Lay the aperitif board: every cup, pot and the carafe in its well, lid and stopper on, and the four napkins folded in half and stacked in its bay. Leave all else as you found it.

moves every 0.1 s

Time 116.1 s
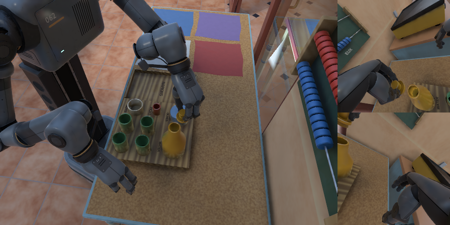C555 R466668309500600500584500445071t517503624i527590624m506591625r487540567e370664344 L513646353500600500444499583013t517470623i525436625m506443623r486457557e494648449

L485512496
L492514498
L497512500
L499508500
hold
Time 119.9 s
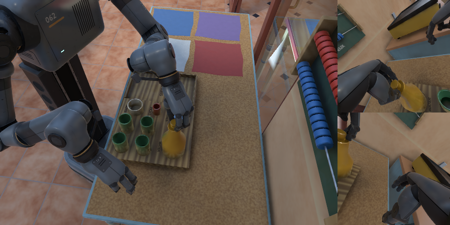C555 R466668309500600500584500445071t517503624i527590624m506591625r487540567e370664344 L508659353500600494444505583018t517472623i525434625m506442624r486457557e488655456

Lt500508500i501492500m500486500r500501504
Lt500513500i501488499m500481500r500502506
Lt500514500i501489499m500482500r500502507
Lt500508500r500501505
Lt500503500m500497500r500500504
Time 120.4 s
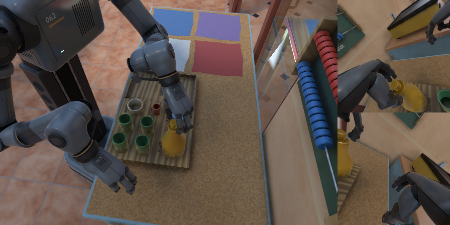C555 R466668309500600500584500445071t517503624i527590624m506591625r487540567e370664344 L508659353500600494444505583048t516486624i526422624m506421624r487460563e488655456

hold
hold
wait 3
L500497500
L500493500501501500500
L500486500501502500500
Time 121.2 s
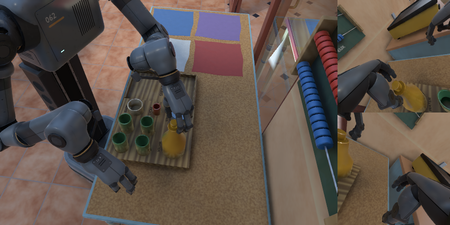C555 R466668309500600500584500445071t517503624i527590624m506591625r487540567e370664344 L508657353500600495445504583050t516487624i527420624m506420624r487459566e489654455

L500481500502502500500e510490493
L500477500502503500500
L500476500502503500500
L500479499502503500500
L500483499502502500500
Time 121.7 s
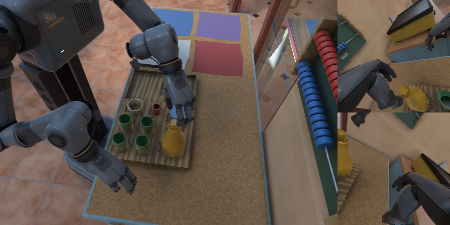C555 R466668309500600500584500445071t517503624i527590624m506591625r487540567e370664344 L508645352500600499449501586050t516487624i527420624m506420624r487459566e494648450

L500488500502501500500
L500493500
L500497500
hold
hold
R500498500 L500498500
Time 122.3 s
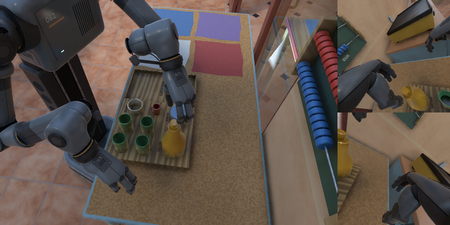C555 R466668309500600500584500445071t517503624i527590624m506591625r487540567e370664344 L508643352500600500450500586050t516487624i527420624m506420624r487459566e495646448

R500492500e500492499 L500492500e500493501
R500487500e499485499 L500487500e500486501
R499487500e499485500 L500487501e500486501
R499493501e500492500 L500494501e500493501
L500498500
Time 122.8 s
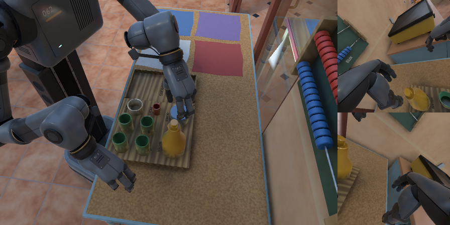C555 R465663309500600500584500445071t517503624i527590624m506591625r487540567e370659344 L508638353500600500450500586050t516487624i527420624m506420624r487459566e495641448

hold
hold
hold
hold
B500500497
B499500490
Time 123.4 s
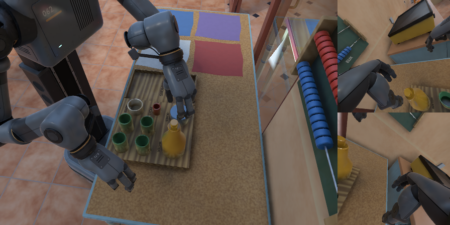C555 R465662309500600500584500445071t517503624i527590624m506591625r487540567e370659344 L508638352500600500450500586050t516487624i527420624m506420624r487459566e495641448

B497500480
R499500499 L499500500500501500500 B495500470
B494500462
L498499500 B494500455
R499500500 B493500448
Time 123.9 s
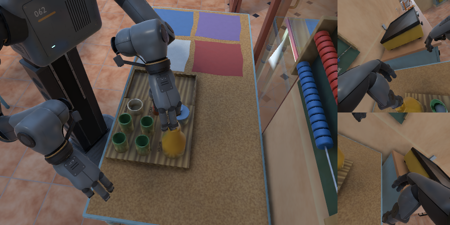C555 R451663304500600500578500437071t517503624i527590624m506591625r487540567e358659349 L498638343500600500459500591050t516487624i527420624m506420624r487459566e494641438

R499500500 L500500499 B492500442
B490501436
B489501431
B489501426
B489501423
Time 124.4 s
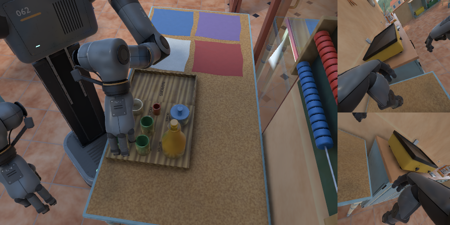C555 R411662298500600500559500419071t517503624i527590624m506591625r487540567e335659365 L467638324500600500484500599050t516487624i527420624m506420624r487459566e489641418

R500500500 L500500500 B488501420
B488501418
R499499501500501500500 B488501417
B488501417
R500500500 B488501418
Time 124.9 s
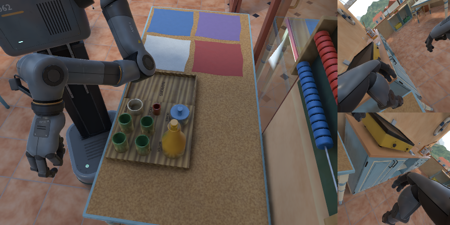C555 R365662305500600500531500405071t517503624i527590624m506591625r487540567e313659391 L426638312500600500515500599050t516487624i527420624m506420624r487459566e475641395

R501500500 B488501420
B489501424
B490501428
B490501433
B490501438
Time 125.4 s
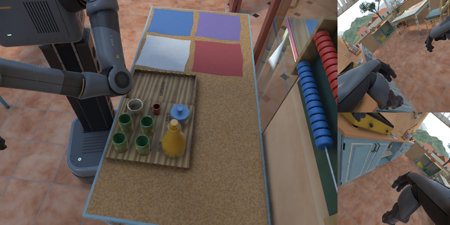C555 R330663321500600500505500400071t517503624i527589624m506591625r487540567e301659421 L390638312500600500540500592050t516487624i527420624m506420624r487459566e457641378

B492501445
R501500500 B493501452
B494501460
B495501467
L502500500 B496501475
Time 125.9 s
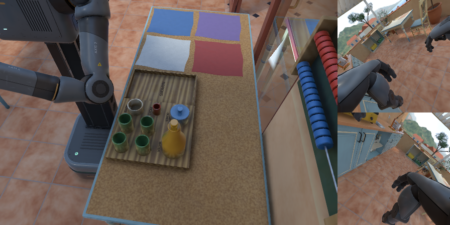C555 R306663339500600500485500401071t517503624i527590624m506591625r487540567e297659440 L363638319500600500558500582050t516487624i527420624m506420624r487459566e444641371

R501499500 B498501483
R502499499500499500500 L502500499 B499500492
B497501498
L501501499 B490500501
B480500501
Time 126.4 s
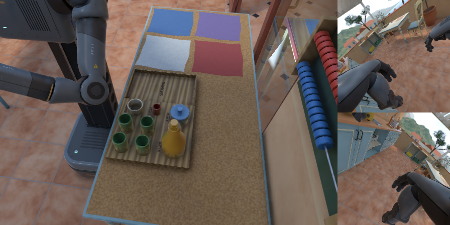C555 R303663343500600500483500402071t517503624i527590624m506591625r487540567e297659445 L359638321500600500560500580050t516487624i527420624m506420624r487459566e442641372

B470500502
B462500502
B454500503
B447500503
B441500502
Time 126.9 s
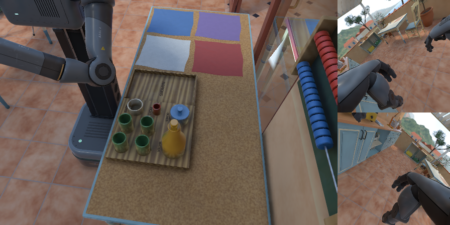C555 R305663363500600500483500402071t517503624i527590624m506591625r487540567e300659467 L361638341500600500560500580050t516487624i527420624m506420624r487459566e445641394

B437500501
B434500501
B432500501
B431500501
B432500500
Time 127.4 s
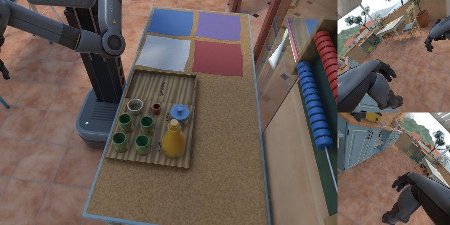C555 R309662402500600500483500401071t517503624i527590624m506591625r487540567e304659503 L366638380500600500560500580050t516487624i527420624m506420624r487459566e449641430

B434500500
B438500500
B443500500
B449500500
B456500500
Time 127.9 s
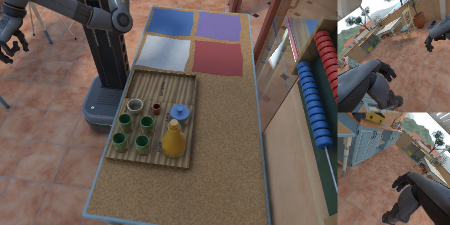C555 R313662432500600499483499402071t517503624i527590624m506591625r487540567e307659536 L369638411500600500560500580050t516487624i527420624m506420624r487459566e452642462

B464500501
B473500501
B483500500
B492500500
B499500502
